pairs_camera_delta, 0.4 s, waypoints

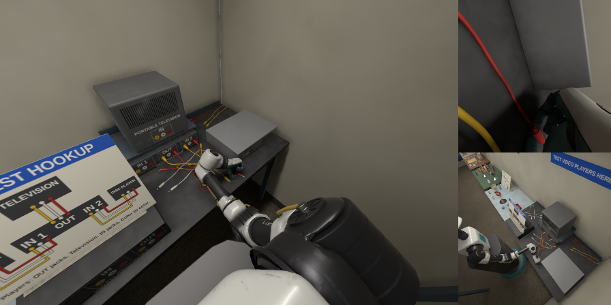R 51 119 811, 45 79 41, 53 -61 59, 11, tips 17 28 107, 17 65 108, 7 43 74, -9 40 66, -22 39 60. Base. Head -38 45. Camera 670, 1 -69 -73

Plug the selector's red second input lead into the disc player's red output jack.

position x=+0 y=+1 z=+1 rotation rx=-0.1 ry=-0.1 rz=+0.0 grip=-8 thumb thumb_x=+0 thumb_y=+5 thumb_z=+0 index index_x=+1 index_y=-5 index_z=+0 middle middle_x=+0 middle_y=+0 middle_z=-1 ring ring_x=+0 ring_y=+0 ring_z=+0 little little_x=+0 little_y=+0 little_z=+0 | base forward=+0 left=+0 turn_left=+0.0
